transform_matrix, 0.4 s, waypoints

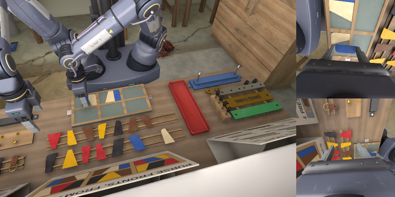R 435 -303 160, 0 0 -100, -100 0 0, 75. L 283 -166 48, 0 0 -100, 100 0 0, 68. Camera 847 -46 674, -61 18 -77, 26 97 2
right matrix: -0.001 -1.000 -0.004 0.435 -1.000 0.001 0.005 -0.303 -0.005 0.004 -1.000 0.160; gripper: 0.075
left matrix: -0.003 1.000 -0.002 0.283 1.000 0.003 0.001 -0.166 0.001 -0.002 -1.000 0.048; gripper: 0.068

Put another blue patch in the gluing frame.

right matrix: -0.001 -1.000 -0.004 0.435 -1.000 0.001 0.005 -0.302 -0.005 0.004 -1.000 0.160
left matrix: -0.002 1.000 -0.002 0.266 1.000 0.002 -0.003 -0.201 -0.003 -0.002 -1.000 0.040; gripper: 0.065
